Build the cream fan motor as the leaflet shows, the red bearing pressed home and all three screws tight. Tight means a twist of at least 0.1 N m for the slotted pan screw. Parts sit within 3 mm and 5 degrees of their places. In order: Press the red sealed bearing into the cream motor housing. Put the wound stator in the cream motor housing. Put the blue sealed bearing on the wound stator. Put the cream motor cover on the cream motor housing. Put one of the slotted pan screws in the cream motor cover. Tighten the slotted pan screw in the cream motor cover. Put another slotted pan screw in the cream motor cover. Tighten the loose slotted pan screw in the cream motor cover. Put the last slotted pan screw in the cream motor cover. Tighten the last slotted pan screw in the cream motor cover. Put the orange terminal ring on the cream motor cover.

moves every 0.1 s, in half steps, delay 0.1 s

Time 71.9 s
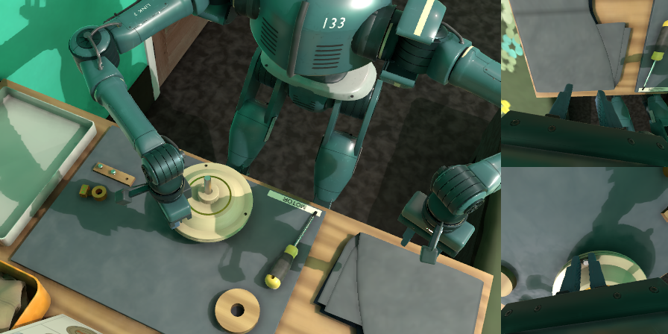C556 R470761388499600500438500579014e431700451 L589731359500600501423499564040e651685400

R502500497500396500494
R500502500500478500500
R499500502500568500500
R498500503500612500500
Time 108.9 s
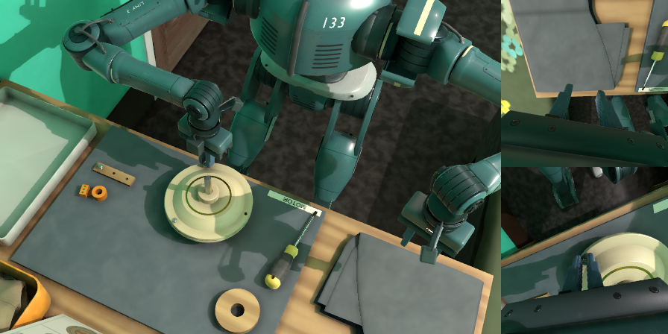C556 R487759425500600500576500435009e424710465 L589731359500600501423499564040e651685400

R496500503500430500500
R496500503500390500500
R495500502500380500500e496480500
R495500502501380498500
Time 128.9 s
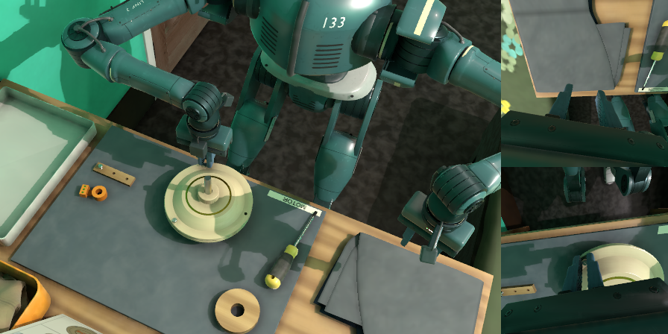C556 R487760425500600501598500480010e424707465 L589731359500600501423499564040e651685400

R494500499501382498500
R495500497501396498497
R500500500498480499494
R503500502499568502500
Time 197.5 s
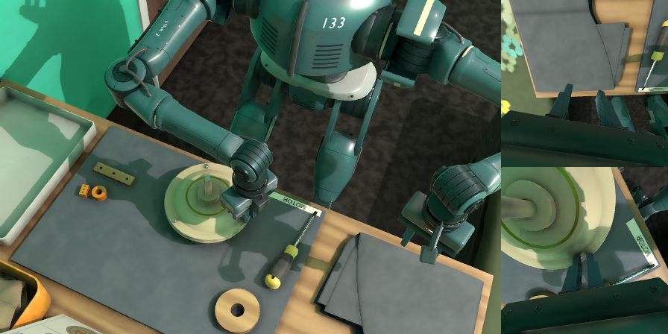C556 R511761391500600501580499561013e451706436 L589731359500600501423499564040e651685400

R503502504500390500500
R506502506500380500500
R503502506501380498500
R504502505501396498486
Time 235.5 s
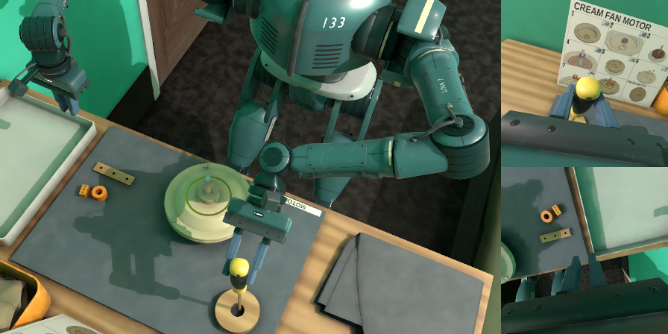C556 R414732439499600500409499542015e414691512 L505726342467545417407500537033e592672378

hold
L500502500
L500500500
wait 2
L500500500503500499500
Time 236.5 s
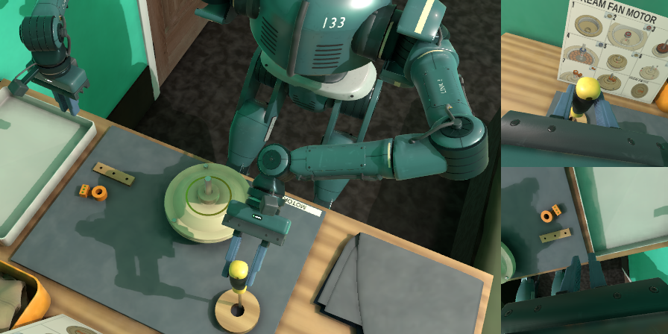C556 R414732439499600500409499542015e414691512 L505728342469552421407500537033e592671378

L502502505526500490500
L501502507529500489500
L501502507529500489500
L501502507528500491500
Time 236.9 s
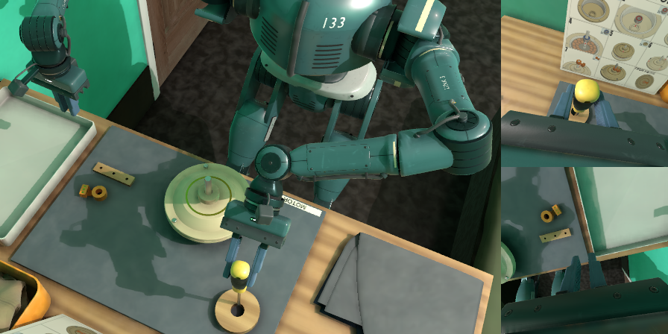C556 R414732439499600500409499542015e414691512 L505729343474569432407501536033e592669378

L502500505527500492500
L502500505527500492500
L501500507528500491500
L500500504528500491500
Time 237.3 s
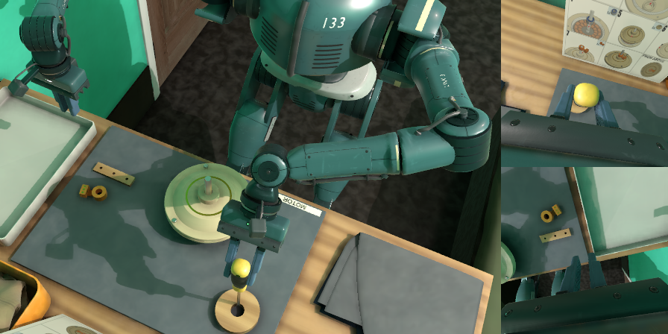C556 R414732439499600500409499542015e414691512 L506729344480582447407500536032e590668379

L503502504528500491500
L502502505526500490500
L502502505529500489500
L502502505529500489500
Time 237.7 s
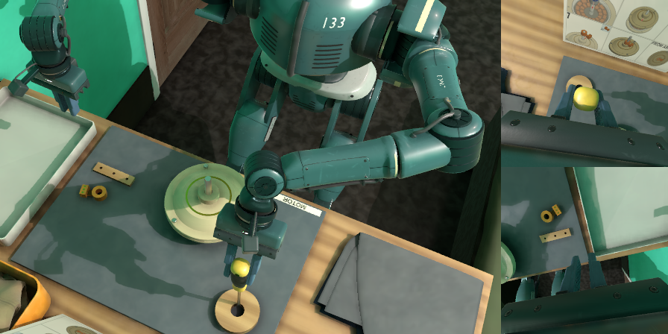C556 R414732439499600500409499542015e414691512 L506729344485591461407500536031e588669379

L502500505529500489500
L502500505529500489500
L503500506528500491500
L503500506528500491500
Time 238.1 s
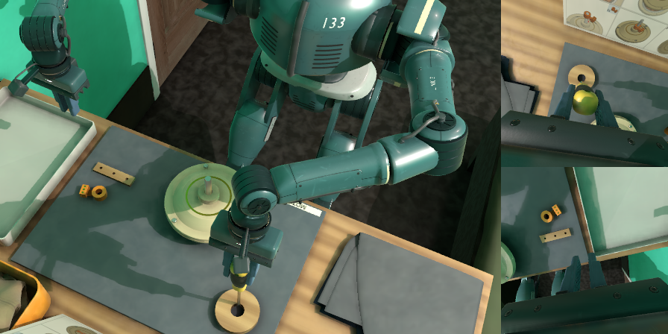C556 R414732439499600500409499542015e414691512 L506729345493598480407501536032e582672379

L502500505526500490500
L502500505520500493500
L502500505514500496500
hold
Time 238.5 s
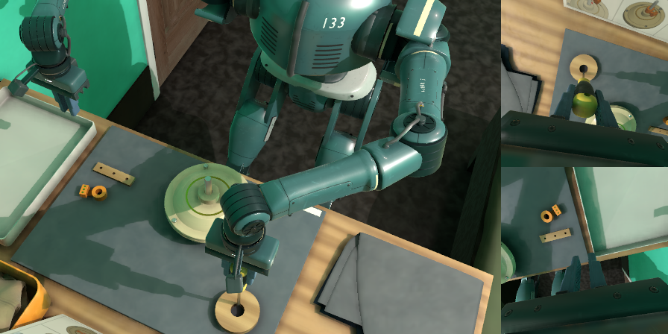C556 R414732439499600500409499542015e414691512 L506729345499600496407500537032e575674380

L501500503505500498500
hold
hold
L501488503
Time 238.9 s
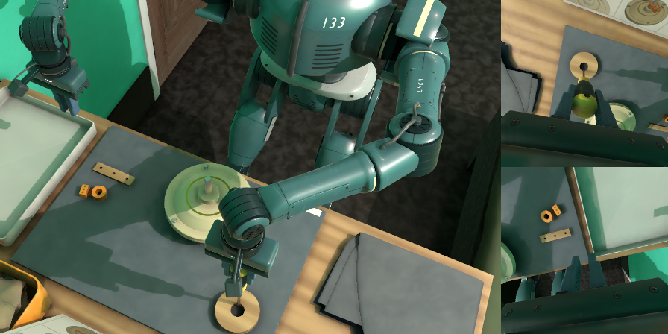C556 R414732439499600500409499542015e414691512 L506729345499600498407500537031e574675380

L501474503
L501458510503502499500
L502448524501506498500
L503448548498512499500e520462505
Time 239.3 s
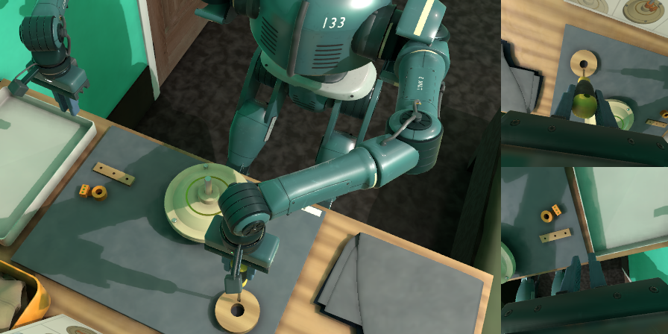C556 R414732439499600500409499542015e414691512 L506725346499600500407499538031e574673380

L503456573500518500500e530464503
L502468586500524500500e530470503
L502476591500526500500
L503484593501526498500
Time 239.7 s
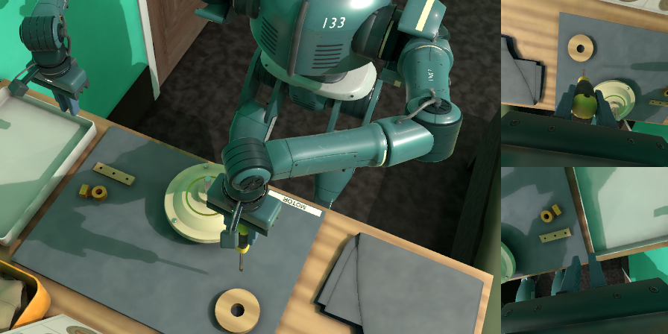C556 R414732439499600500409499542015e414691512 L507715361500600499413500550031e579665381

L502488595501526498500
L501494592500524500500
L502500586502520501500
L502506565502514501500
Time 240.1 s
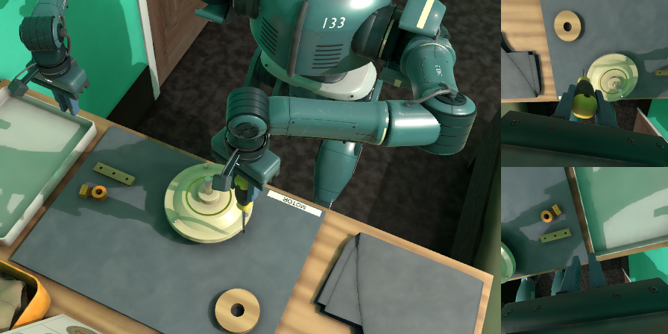C556 R414732439499600500409499542015e414691512 L507712383500600499425500567031e583662382

L502512542500508500500
L500518521e497498501
L499520506
L499512502
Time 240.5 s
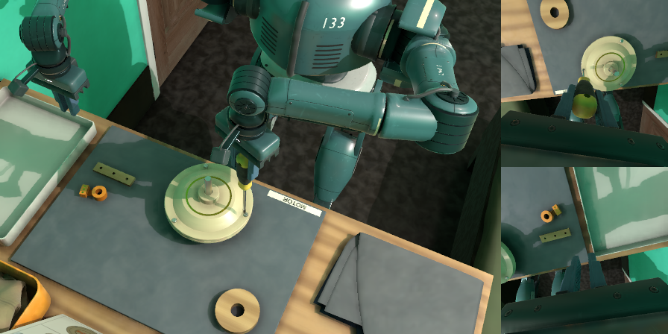C556 R414732439499600500409499542015e414690512 L507715391500600499429500570031e582662382

hold
hold
L502502501500502500500
L503504502500504500500
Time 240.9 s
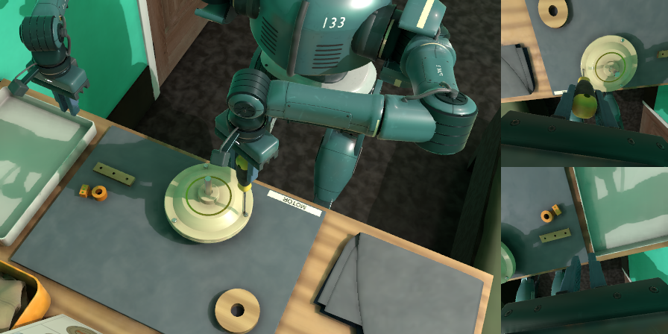C556 R414732439499600500409499542015e414691512 L508716392500600499429500571031e583662382

L503506502500504500500
L503506502500504500500
L503504502
L501502503500502500500
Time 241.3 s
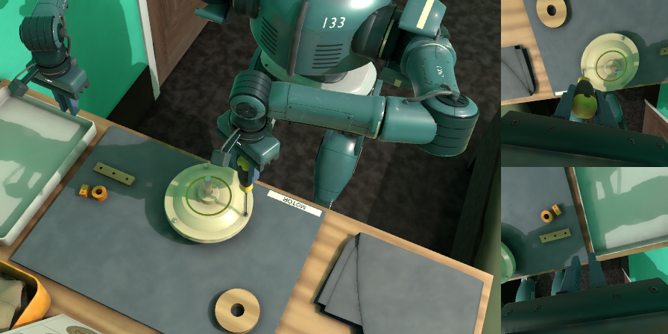C556 R414732439499600500409499542015e414691512 L508718392499600499431500573031e583663381

hold
hold
hold
L502500501
L503500502
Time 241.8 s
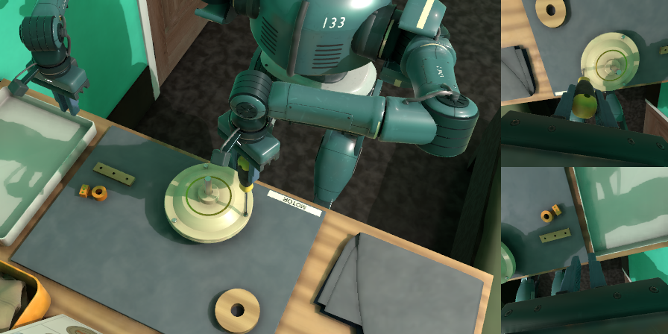C556 R414732439499600500409499542015e414691512 L508718392499600499432500573031e583663381

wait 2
L499500502
hold
L500502500
L500504500
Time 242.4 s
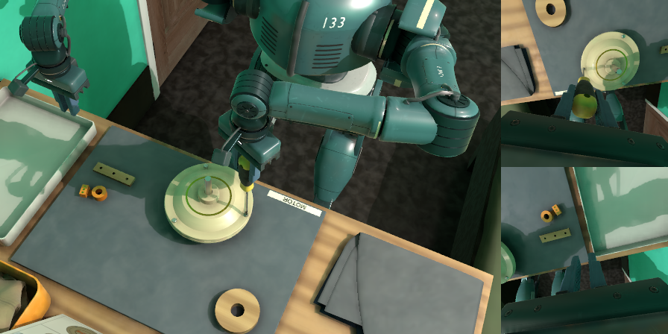C556 R414732439499600500409499542015e414691512 L509718393499600499432500573031e583663381

L500504500
L500502500
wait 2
L500504500501506498500
L500504500501512498500
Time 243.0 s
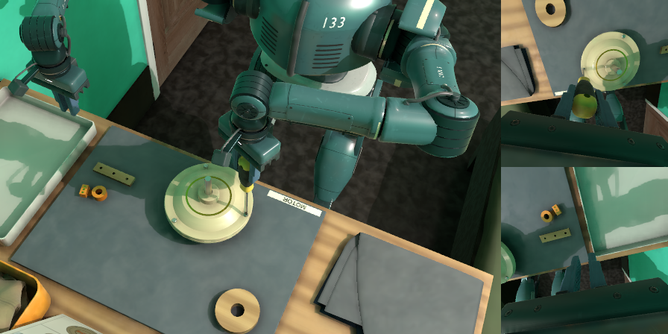C556 R414732439499600500409499542015e414691512 L509718393499600499432500573031e583663381

L501504503500514500500
L501504503500514500500
L500504500501514498500
L500504500501514498500
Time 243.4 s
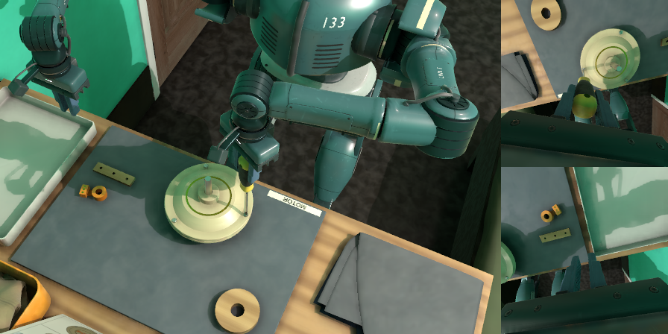C556 R414732439499600500409499542015e414691512 L509718393499600499440500580031e583663381

L500504500500516500500
L502504501500516500500
L500504500501512498500
L500504500501508498500
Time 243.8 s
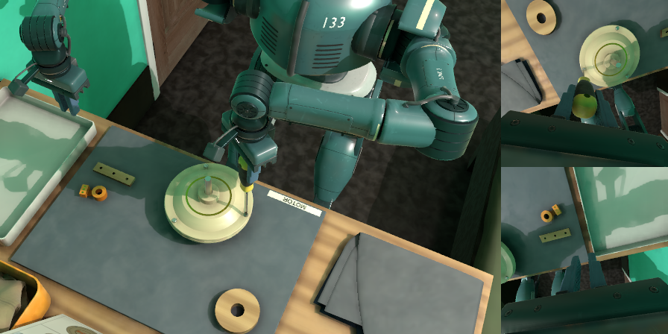C556 R414732439499600500409499542015e414691512 L509718393499600499448500585031e583664381

L499504502500506500500
L502504501500506500500
L500504500502506501500
L500504500503506499500
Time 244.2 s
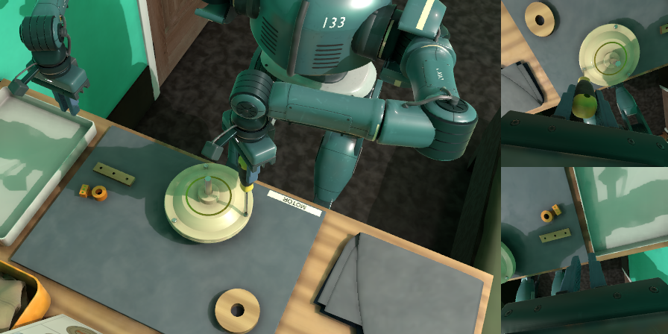C556 R414732439499600500409499542015e414691512 L508718393499600499451500587031e583664381

L499504502501506498500
L501504503500508500500
hold
L500504500503506499500
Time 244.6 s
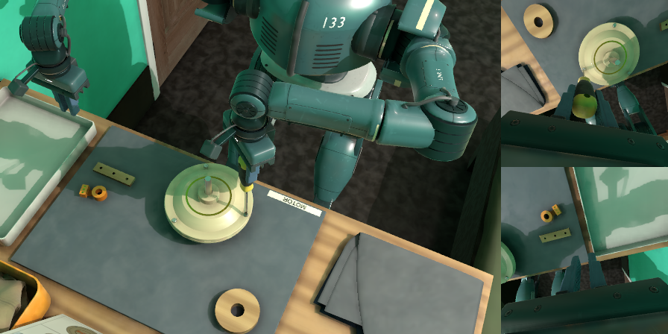C556 R414732439499600500409499542015e414691512 L508718393499600499454501589031e583665381

L500504500501508498500
hold
hold
hold
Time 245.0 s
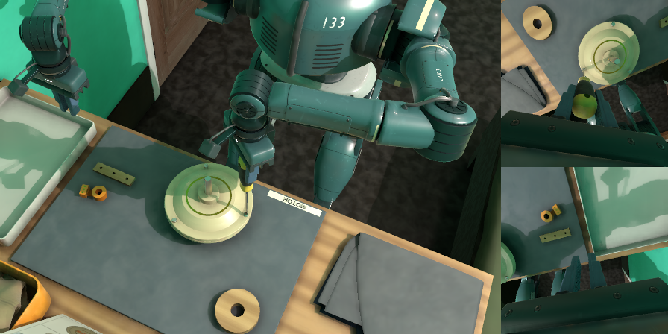C556 R414732439499600500409499542015e414691512 L508718393499600499456501590031e583665381

L500504500500498500500
L500504500500492500500
L500500500
L500496500
L502486501
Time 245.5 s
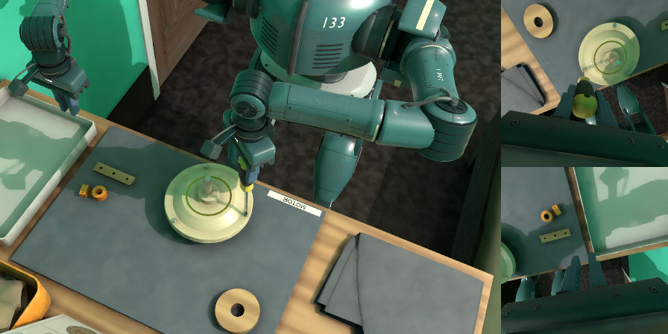C556 R414732439499600500409499542015e414691512 L508718393499600499453501588031e583665381

L502474501
L499460502
L493452508e493472512
L478454527e477470517
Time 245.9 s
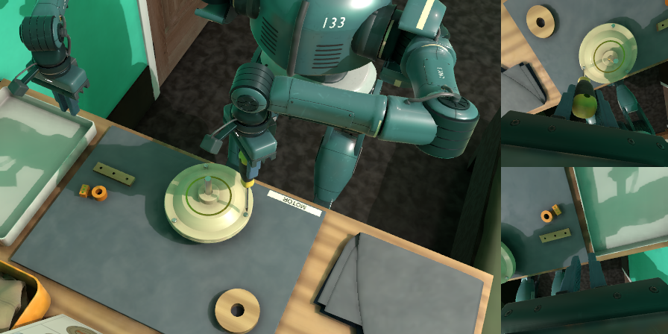C556 R414732439499600500409499542015e414691512 L509713393499600499453500588031e583663381

L463464546500502500500e459476520
L450480564500504500500e441482524
L443496573500504500500e434488527
L439508576500504500500e431492530
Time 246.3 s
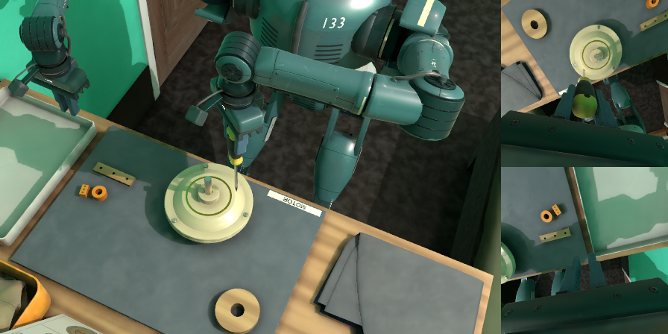C556 R414732439499600500409499542015e414691512 L501706402500600499455500589031e575657386

L441516572502504501500e432498531
L447520566502504501500
L458524554500504500500
L473528535
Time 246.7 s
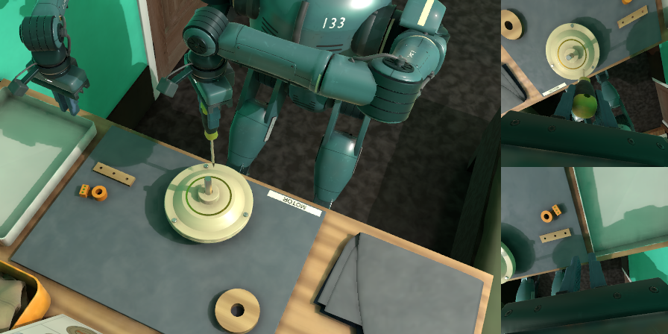C556 R414732439499600500409499542015e414691512 L489709418500600500457500590031e560657393

L487530515
L495530504
L500526500
L502516501
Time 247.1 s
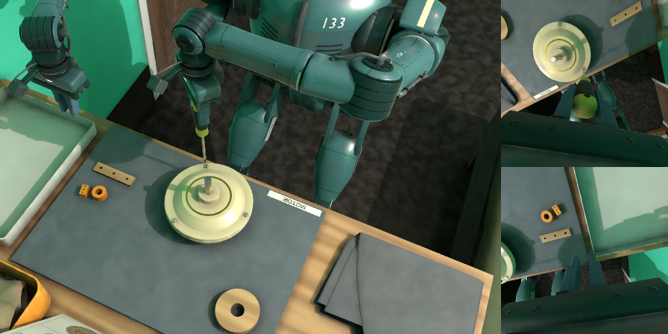C556 R414732439499600500409499542015e414691512 L485715423500600500458500591031e555659394

hold
hold
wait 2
L501498503
hold
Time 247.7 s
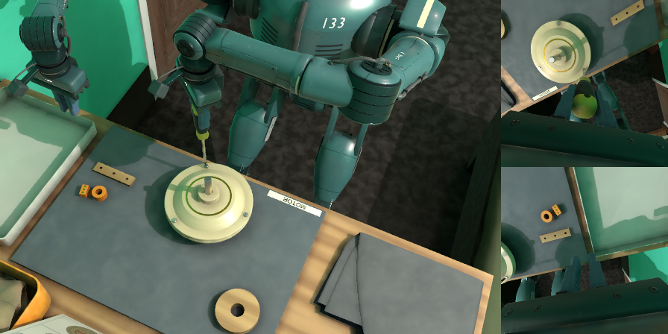C556 R414732439499600500409499542015e414691512 L485717423500600500458500591031e555660394

L501500503
L502502501
L500504500
L500506500
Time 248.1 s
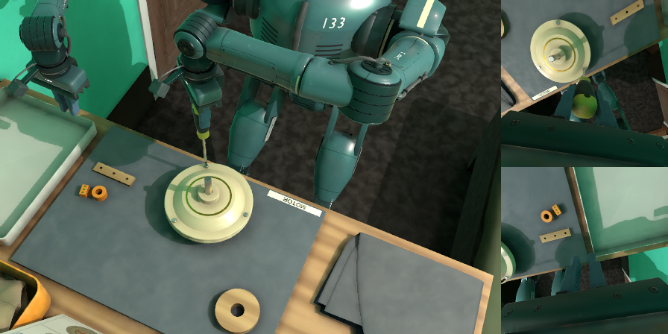C556 R414732439499600500409499542015e414691512 L486717424500600500458500591031e555660394

L500506500
L500504500
L500504500
hold
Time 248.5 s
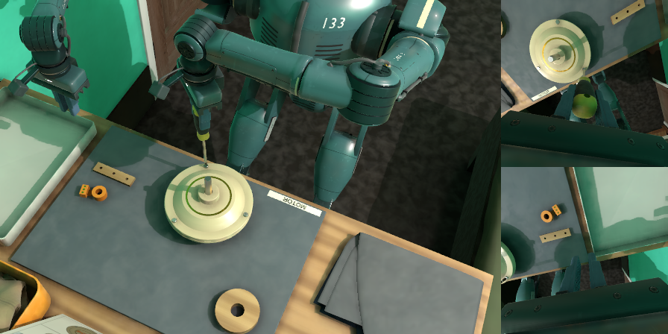C556 R414732439499600500409499542015e414691512 L486718424500600500458500591031e555661394

hold
L500502500500506500500
L500502500500514500500
L500502500500516500500
L500502500500516500500
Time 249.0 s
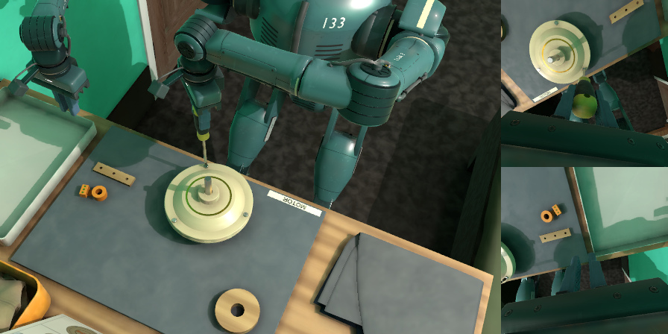C556 R414732439499600500409499542015e414691512 L486718424500600500464500593031e555661393

L500502500500516500500
L499502502500516500500
L499502502500516500500
L499502502500518500500
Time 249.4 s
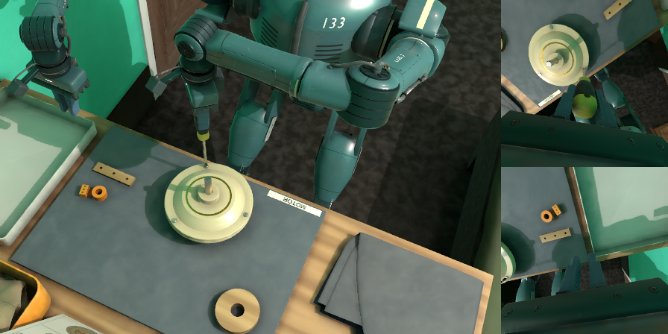C556 R414732439499600500409499542015e414691512 L486718424500600500473500596031e554662393

L500502500500518500500
L500502500500516500500
L500502500500510500500
hold
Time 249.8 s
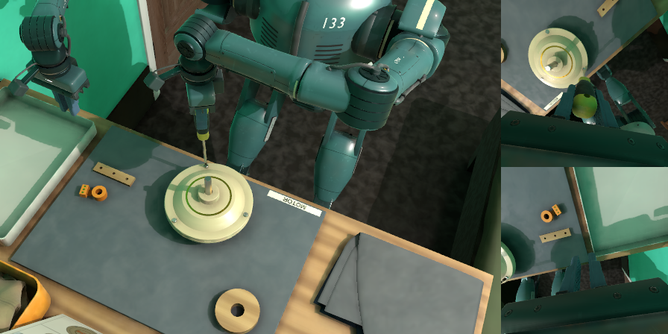C556 R414732439499600500409499542015e414691512 L485718424500600500485500599031e554663393

hold
L500502500500496500500
L500502500500492500500
L500500500
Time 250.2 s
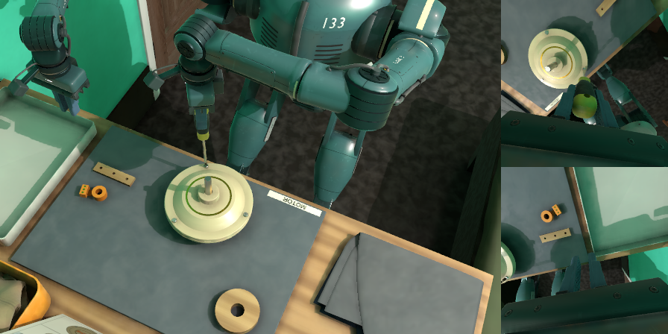C556 R414732439499600500409499542015e414691512 L485718424500600500485500599031e554663393

L500494500
L500484500
L500472500500498500500
L500466500500494500500
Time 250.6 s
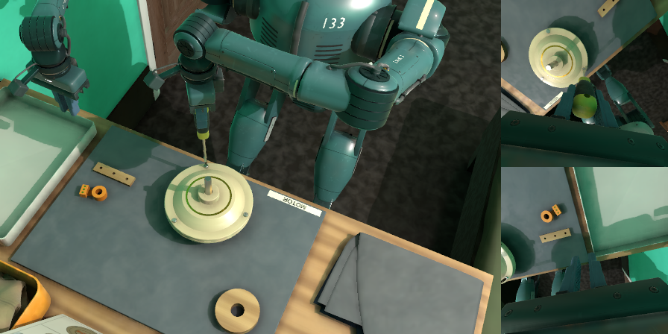C556 R414732439499600500409499542015e414691512 L485717424500600500482500598031e554662393

L499464497500486500500e507476508
L497464489499470502500e506472510
L495468481499450502500e507476508
L491478472502436501500e504482509
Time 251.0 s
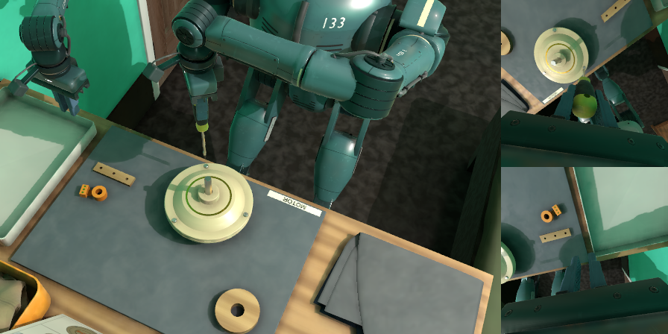C556 R414732439499600500409499542015e414691512 L485709423500600499470500595031e555657395

L487484465502426501500
L487488465500422500500
L489494466500424500500
L491498467499422502500
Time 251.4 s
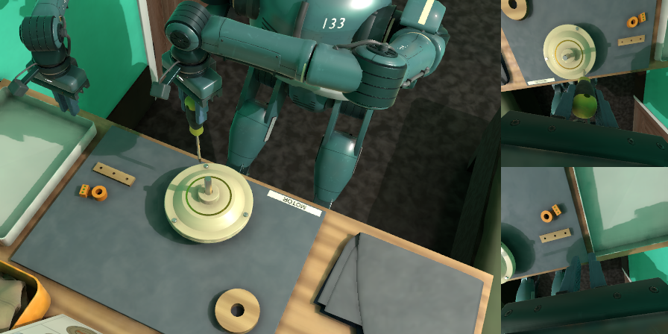C556 R414732439499600500409499542015e414691512 L483706416500600500426500567031e556654397

L490498469499422502500
L490500469500424500500
L490500469500424500500e494488510
L492502470499422502500
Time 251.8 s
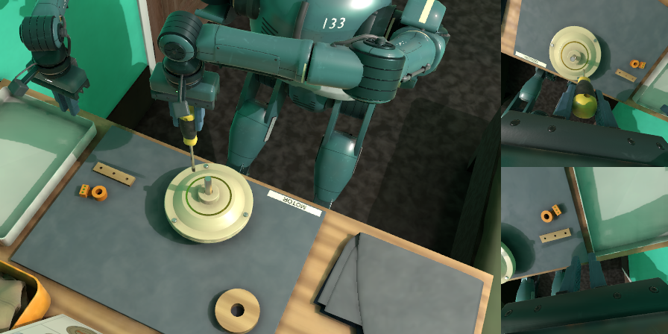C556 R414732439499600500409499542015e414691512 L480705409500600500401500515031e555653398

L491502472499424502500
L491504472500424500500
L489506471500422500500
L490506469499422502500
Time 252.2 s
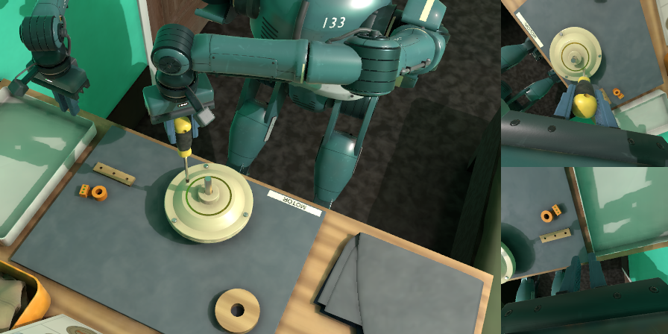C556 R414732439499600500409499542015e414691512 L478706403501600500410500457031e553651400

L491506467499422502500
L489508466500424500500e487502511
L487510465500424500500e484504512
L487512465499428502500e484510507
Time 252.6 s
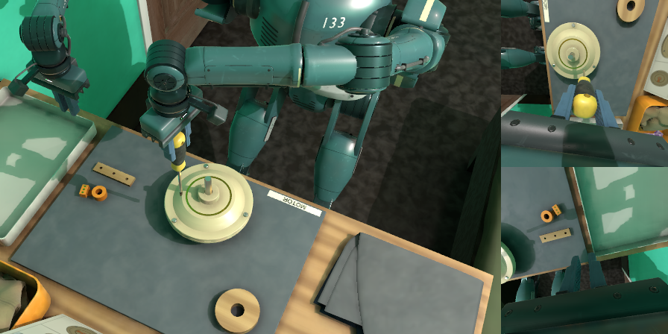C556 R414732439499600500409499542015e414691512 L476708396501600500449500414031e551652402

L489516466499436502500e484514505
L492520473500456500500
L495524484500474500500
L497530494500488500500
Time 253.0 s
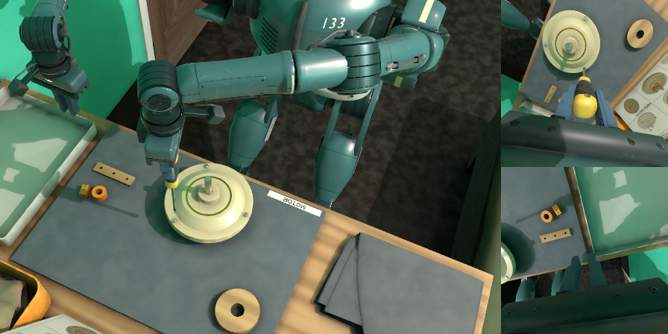C556 R414732439499600500409499542015e414691512 L474712388501600500494500400031e547656403

L498530499
L500518500
hold
hold
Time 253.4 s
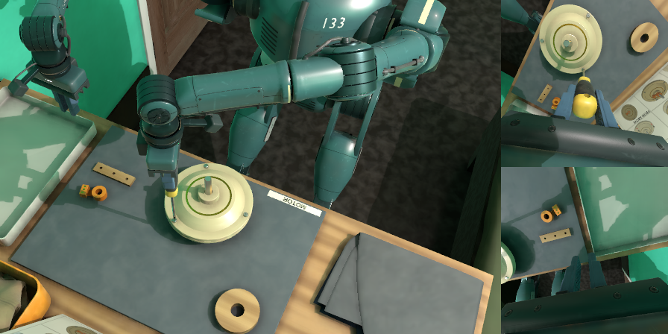C556 R414732439499600500409499542015e414691512 L473717388501600500498500400031e547657402

hold
L499502502
L498504503
L498504503
L499502502
